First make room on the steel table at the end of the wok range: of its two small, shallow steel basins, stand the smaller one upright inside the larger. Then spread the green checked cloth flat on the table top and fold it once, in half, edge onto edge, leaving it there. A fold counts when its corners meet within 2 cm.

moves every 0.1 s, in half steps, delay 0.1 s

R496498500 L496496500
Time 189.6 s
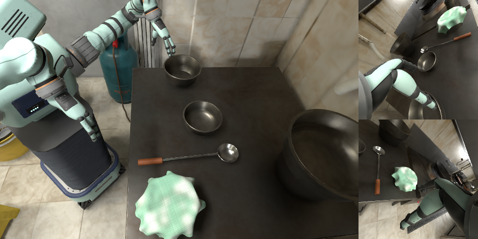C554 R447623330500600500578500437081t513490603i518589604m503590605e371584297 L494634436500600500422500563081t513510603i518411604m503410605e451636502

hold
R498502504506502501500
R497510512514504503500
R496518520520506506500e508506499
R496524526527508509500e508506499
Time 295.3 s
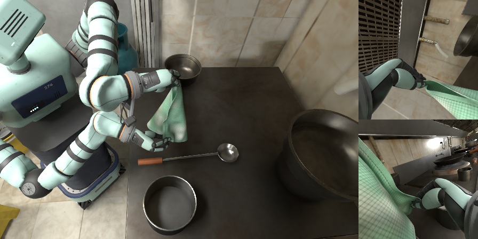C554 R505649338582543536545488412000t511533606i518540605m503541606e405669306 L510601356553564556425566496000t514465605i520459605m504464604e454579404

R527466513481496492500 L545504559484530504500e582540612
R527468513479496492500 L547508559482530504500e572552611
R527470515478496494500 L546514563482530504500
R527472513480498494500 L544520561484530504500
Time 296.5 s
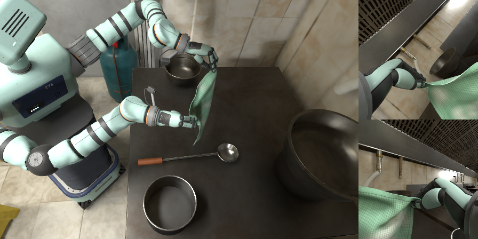C554 R526635348587544523546444432000t511533606i518540605m503541606e415648316 L541618392560579486425561525000t513465605i520459605m504464604e473611474

R526500521482498494500 L540550542483530506500
R524500518482496494500 L536546540484528504500
R521500516484496494500 L533542535485524505500
R515498513488498495500 L525532529487520505500
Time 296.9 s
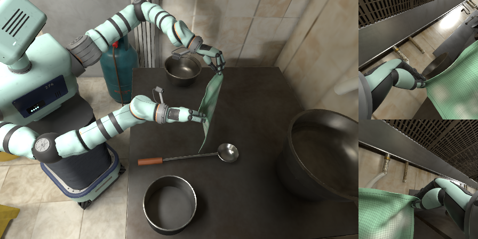C554 R533635352588544518545433442000t511533606i518540605m503541606e417644325 L550629401552578464430563534000t513465605i520459605m504464604e467619484

R509498511492500497500 L518522520490514503500
L509508511494508499500
R496496500498500500500 L500500502
hold
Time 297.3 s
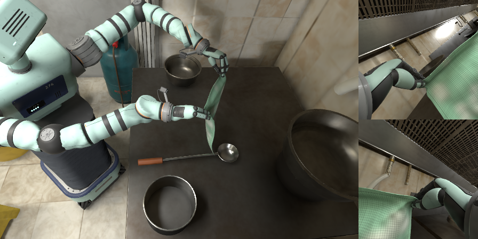C554 R536636354589543516544428447000t511533605i518540605m503541606e418643330 L555635405546576453433564538000t513465605i520459605m504464604e466621486

Rt504522492
hold
hold
R492496499
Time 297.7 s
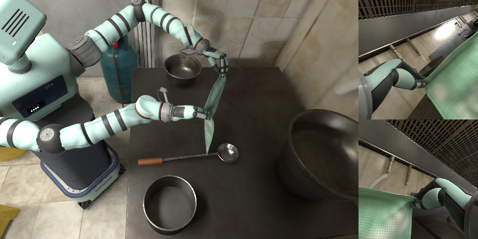C554 R536636354589543516544428447000t511533606i518540605m503541606e418643330 L555635405546576453433564538000t513465605i520459605m504464604e466621486

R490496497 L494494497
hold
L496496500
hold
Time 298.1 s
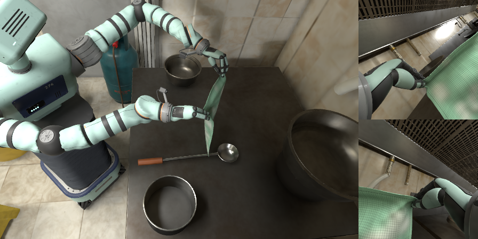C554 R535636354589543516544428447000t511533606i518540605m503541606e418643329 L555635405546576453433564538000t513465605i520459605m504464604e466621486

hold
hold
hold
hold
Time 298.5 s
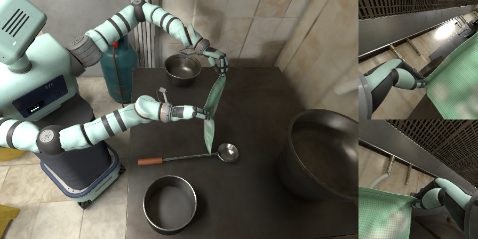C554 R535636354589543516544428447000t511533606i518540605m503541606e418643329 L555635405546576453433564538000t513465605i520459605m504464604e466621486

hold
hold
hold
hold
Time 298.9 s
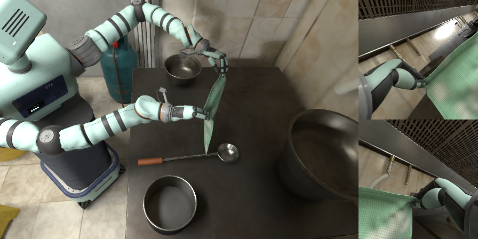C554 R535636354589543516544428447000t511533606i518540605m503541606e418643329 L555635405546576453433564538000t513465605i520459605m504464604e466621486

hold
hold
hold
hold
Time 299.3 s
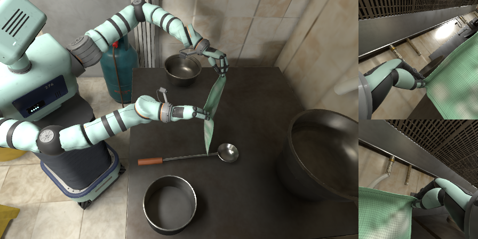C554 R535636354589543516544428447000t511533606i518540605m503541606e418643329 L555635405546576453433564538000t513465605i520459605m504464604e466621486

hold
hold
hold
hold
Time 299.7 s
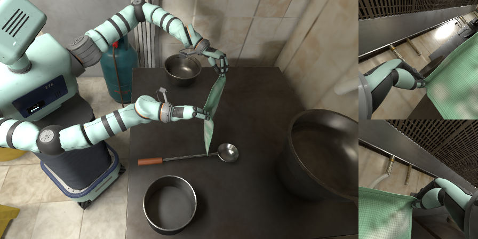C554 R535636354589543516544428447000t511533606i518540605m503541606e418643329 L555635405546576453433564538000t513465605i520459605m504464604e466621486

hold
hold
hold
hold
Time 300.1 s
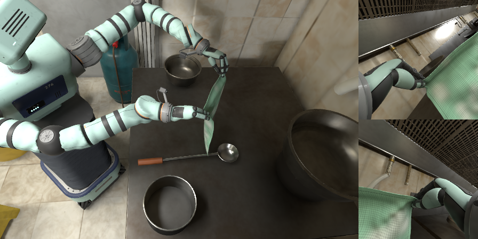C554 R535636354589543516544428447000t511533606i518540605m503541606e418643329 L555635405546576453433564538000t513465605i520459605m504464604e466621486

hold
hold
hold
hold
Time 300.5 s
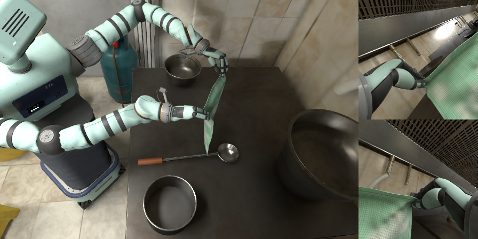C554 R535636354589543516544428447000t511533606i518540605m503541606e418643329 L555635405546576453433564538000t513465605i520459605m504464604e466621486

hold
hold
hold
hold
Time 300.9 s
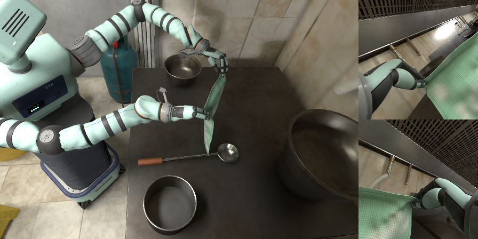C554 R535636354589543516544428447000t511533606i518540605m503541606e418643329 L555635405546576453433564538000t513465605i520459605m504464604e466621486

hold
hold
hold
hold
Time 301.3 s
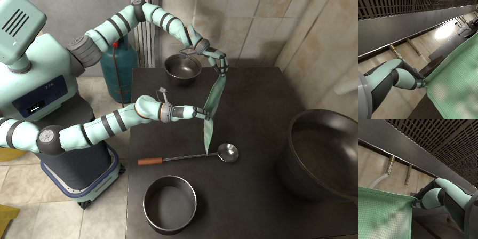C554 R535636354589543516544428447000t511533606i518540605m503541606e418643329 L555635405546576453433564538000t513465605i520459605m504464604e466621486

hold
hold
hold
hold
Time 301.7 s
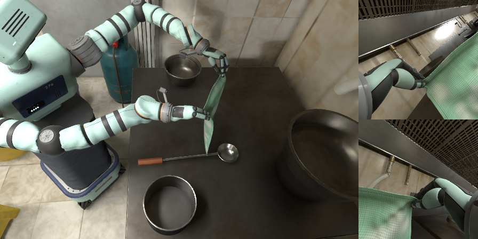C554 R535636354589543516544428447000t511533606i518540605m503541606e418643329 L555635405546576453433564538000t513465605i520459605m504464604e466621486

hold
hold
R488506503500500502500e499498494 L489508505
R479520508498500504500e498500484 L481520508
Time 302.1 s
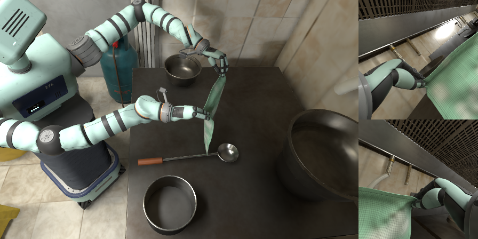C554 R535636354589543516544428447000t511533606i518540605m503541606e418643329 L555635405546576453433564538000t513465605i520459605m504464604e466621486

R471532513495498506500e494512477 L473532513
R464540515495498510500e492524475 L464540517
R456542516493500511500e493528473 L458544518502500502500
R450544517493502511500e491530473 L452546520
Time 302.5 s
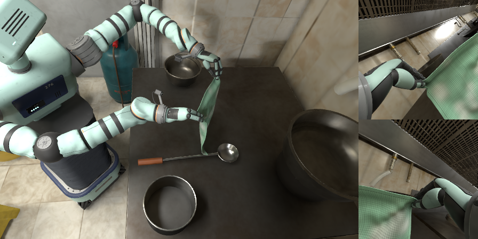C554 R530643357587547515548428449000t511533606i518540605m503541606e417646324 L550642408546576453433564538000t513465605i520459605m504464604e462623490

R446542519493502511500e490530477 L448544521e469534529
R444540521493502513500e490530481 L444542521502502502500e465536529
R442540523491502515500e491530485 L442542521
R442542521491502515500e491530489 L442542523502500504500
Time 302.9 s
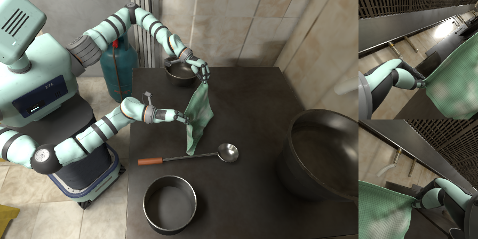C554 R519653361582556511553430453000t511533606i518540605m503541606e414652317 L539653412545576454432563538000t513465605i520459605m504464604e454631497

R442544521493504513500e491532493 L442546523502500504500
R442546521493504513500 L442550521e456526520
R442552521495502514500 L442556521e456516518
R442556521495502512500 L442560521e454520516
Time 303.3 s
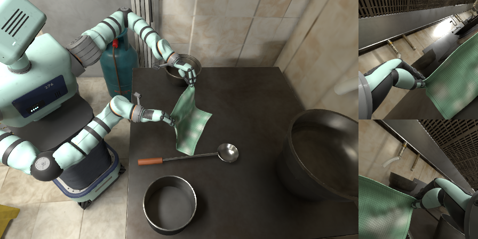C554 R506664365576564505559433456000t511533606i518540605m503541606e412660315 L527664417544577455431562538000t513465605i520459605m504464604e444639502

R442558523495504512500 L440560522e452520514
R442560523497504512500 L440562522e459496512
R442558521497504512500 L442562523e471468509
R442558521495504512500 L442562521e482464504
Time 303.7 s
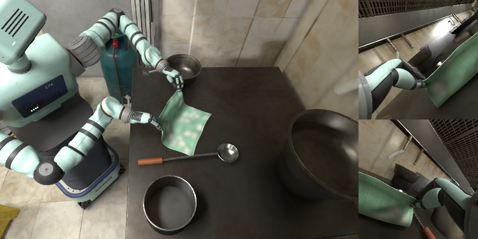C554 R494678370571571501564437456000t511533606i518540605m503541606e409671316 L514677421544577455431562538000t513465605i520459605m504464604e432642505

R444556521495504512500 L442558521e488470501
R448550519497502510500 L446550519e492476501
R452538518 L452538518e496478500
R458528514 L458530516e506472497
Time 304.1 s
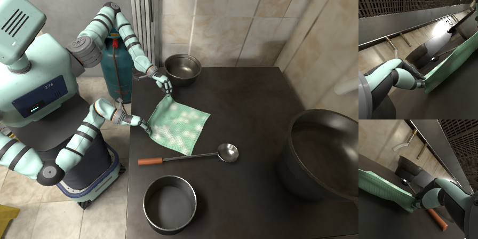C554 R482691374565576497568441457000t511533606i518540605m503541606e404681319 L502690425544577455431562539000t513465605i520459605m504464604e428636506

R463522512 L464526515e531454491
R467520511 L469522513e548448484
R473516509 L473516509e548458482
R481510506 L479510508e538472486
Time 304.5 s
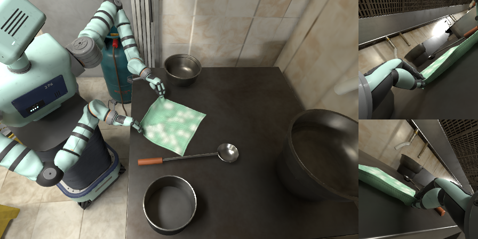C554 R474697377564576497568441457000t511533606i518540605m503541606e400687320 L494697429544578455431561539000t513465605i520459605m504464604e432627504

R488504503 L487504505e521486492
hold
hold
hold
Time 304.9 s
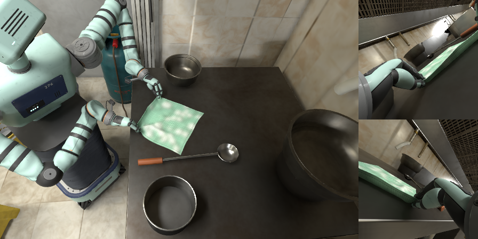C554 R471699378564577497568441457000t511533606i518540605m503541606e399689320 L491699430543578455431561539000t513465605i520459605m504464604e437624503

R498496500
Rt503512496i499496498m501499498 Lt501491496i498504498m500496500
Rt502495499i500511501m500512500 Lt500508499i499491500m500486501
Rt502483499i500521501m500519499 Lt500520500i499480500m500471503
Rt502480499i500523500m500517499 Lt499523500i498483499m500475501
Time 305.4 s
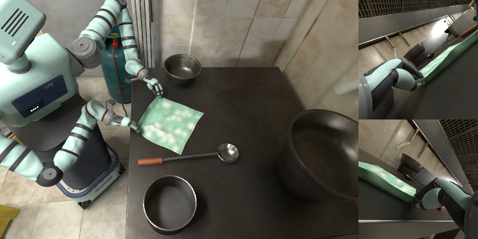C554 R471699378564577497568441457001t512532605i518544606m503547606e399689320 L491699430543578455431561539000t514466604i520454606m504457604e437624503

Ri499517499m500514499 Li498483499m500483500
Rt500487500i499507499m500507500 Lt499514500i499492500m500495499
Rt499487500 Lt499513501i500497500
Rt499487500 Lt499514501
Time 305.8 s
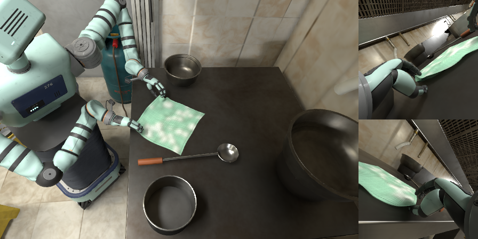C554 R471698378564576497568441457031t514521603i518564605m503564605e399689320 L491698430544578455431561539031t513478603i518435605m503435605e437623503

Rt499486501 Lt499515501i500501500
Rt498486501 Lt499516501
R492498499t498485502 L495498506t499517501
R484498498t498485502 L493496513t499518502e496490498
R478496496t497485501 L490494519t498518501e484488502
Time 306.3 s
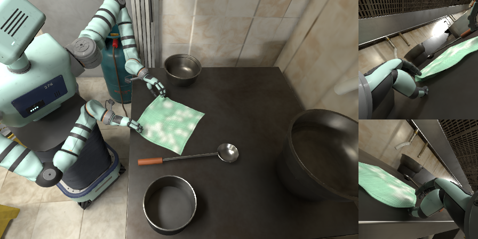C554 R470697377564576497568441457034t514517603i518564605m503564605e399689320 L491698430544578455431561539033t514482603i518436605m504436605e436623503

R474490494500500502500t496485501 L492490523t497517501e463498509
R475478486497500506500 L502484524t497516500e442510515
R484462480497498512500 L514476519502500500500t497513500e451508509
R500446484498496522500t499501500 L529460507506500505500t497508500e480488498
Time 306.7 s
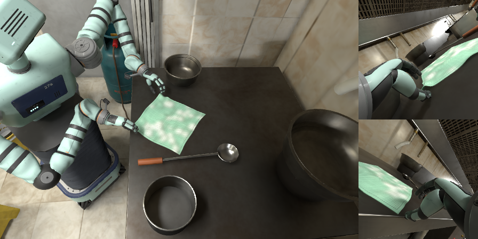C554 R466694375562579497570443457047t512504605i518564605m503564605e397691319 L491695435543578455431561539046t513494604i518436605m504436605e428622504

R513436487499494528500t501509500 L541446492507502509500t500494500e503468492
R523434490499494530500t502511500 L546440482509502511500t501488500e517460486
R531436491499496532500e541460532 L549436475513500513500t501488500e535448475
R535438493499498532500e548436521 L553434469518498518500e550424457
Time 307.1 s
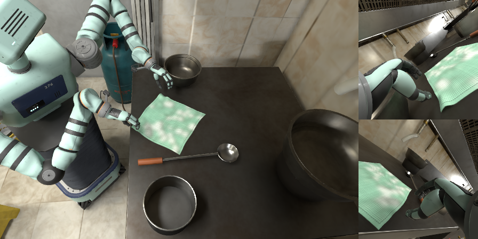C554 R469682373543590498583460461040t512512605i518564605m503564605e401687321 L501684433536584460427552544042t512491605i518436605m504436605e426616503

R535442493499498530500e549418509 L554436463522498520500e558408435
R533446491499496528500e542416502 L550440461522498518500e554408419
R529452493500496524500e534420501 L544444462519498516500
R522462496500498518500e524434502 L533454469515500513500
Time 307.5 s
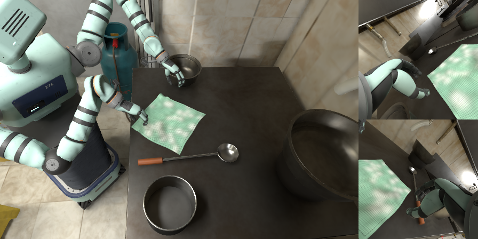C554 R477670371521598498591480463038t513514605i518564605m503564605e411671325 L512672426522594475420532550038t512486605i518436605m504436605e437598489

R514472499501500512500e516452502 L522466478509500509500
R504482500 L511480489
L502492498502500500500
hold
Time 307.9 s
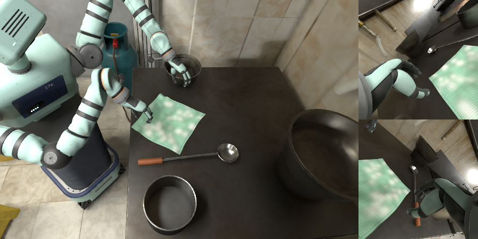C554 R480666371513599498592487464038t513514605i518564605m503564605e415661325 L517667422516597481418524551038t512486605i518436605m504436605e441588477

L496496500
hold
hold
R498496498
hold
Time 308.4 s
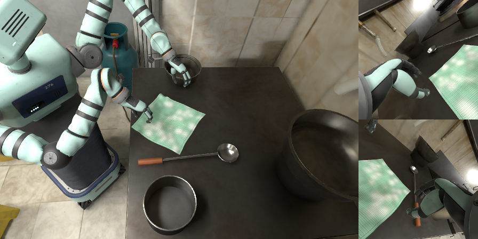C554 R480666371514599498592487464038t513514605i518564605m503564605e415661325 L517667422516597482418524552038t512486605i518436605m504436605e441588476

R498498500
hold
hold
hold
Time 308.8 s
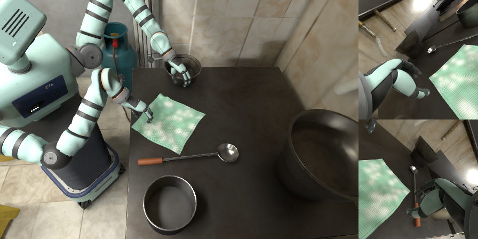C554 R480666371514599498592487464038t513514605i518564605m503564605e415661325 L517667422516597481418524552038t512486605i518436605m504436605e441588476

R506516499500502504500e500490496 L500514496504498504500i500499500
R520536498501506508500e503480492 L505534490507496509500
R533556493503508510500e507470495 L507552487513494511500
R541570492503510512500e508466501 L510564483517494514500
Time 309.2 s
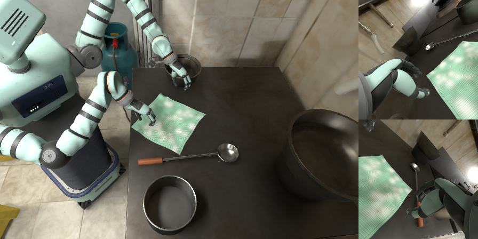C554 R483672370509600498592491461038t513514605i518564605m503564605e415658325 L518673421512598486416518551038t512486605i518435605m504436605e445587473

R541572492503512512500e509464513 L510566483517494516500
R537572493503512510500e510468523 L507566485517494516500e562520436
R526560497503508506500e506480521 L503558488511494509500e554528465
R512548497e503492512 L499548494506498505500e541532490
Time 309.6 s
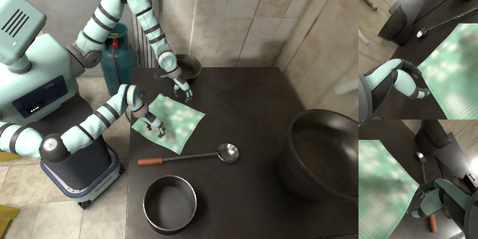C554 R492689369500600499588500453038t513514605i518564605m503564605e417651327 L520688418501600499412501548038t512486605i518435605m504436605e458588457

R502538498e501496506 L498538500e534532503
R498532500e502496504 L498532500e527532509
R498526500500500500500e502496504 L498524500
R498518498e502498504 L498518500
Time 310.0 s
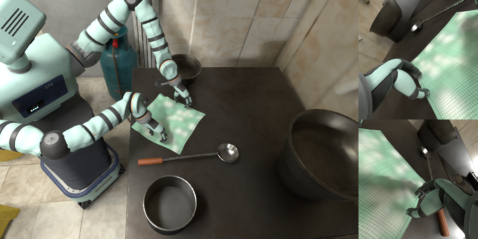C554 R494698369500600500588500453038t513514605i518564605m503564605e418649329 L520698418500600500412500548038t512486605i518435605m504436605e465594457

R496508500e500500504 L498508500
hold
hold
hold
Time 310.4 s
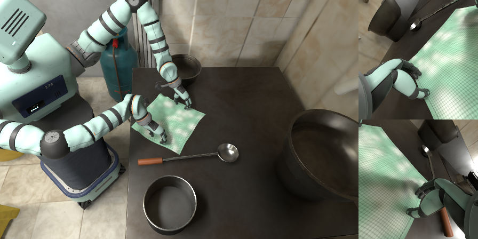C554 R494700369499600500588500453038t513514605i518564605m503564605e418649329 L520700418500600500412500548038t512486605i518435605m504436605e467597458

Rm501500500
R498500500
Rm501501500 L496498500
R496502500m500501500 L496502500
L498502502t501500500
L498502502m500499500
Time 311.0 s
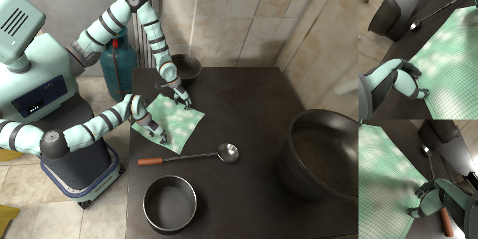C554 R493700369499600500588500453037t513514605i518564605m504565605e418649329 L520700418500600500412500548038t512486604i518435605m504436605e467597459

hold
Rt499499499
hold
Rt499502500i500498501m500499501 Lt501498500i500502500m500501500
R498502500t500504500i500496500m500496500 Lt501495500i500505500m500504500
Ri500495500
Rt500504500i500494500m500495500 Li500505500m500504500
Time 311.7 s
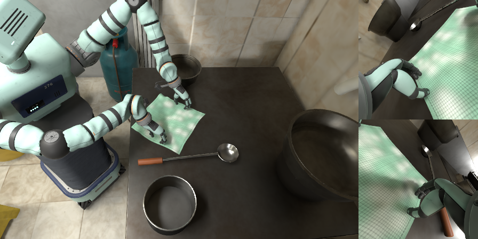C554 R494700369500600499588500453034t513516604i518563605m504562605e418649329 L520700418500600500412500548034t512484604i518438605m504438605e467597459

Rt500504500i500495500m500496500 Lt500496500i500505500m500504500
Ri500495500m500496500 L498500500t500496500m500504500
Rt500504500i500495500m500496500 Lt500496500i500505500m500504500
Rt500504500i500495500m500496500 Lt500496500i500505500m500504500
